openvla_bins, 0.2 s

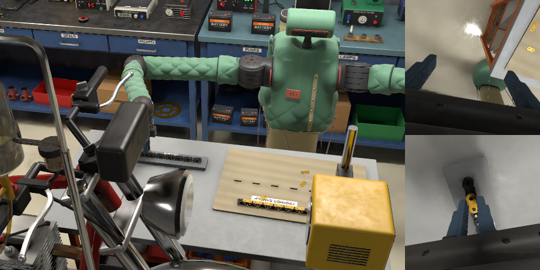R -229 58 2061, 1 80 60, 19 -60 78, 15. L 818 -11 1757, 1 80 61, -99 -7 11, 110. Base. Camera 1342, -1 -80 -60

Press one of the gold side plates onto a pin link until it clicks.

128 129 129 128 128 128 1 128 128 128 128 128 128 255 128 128 128
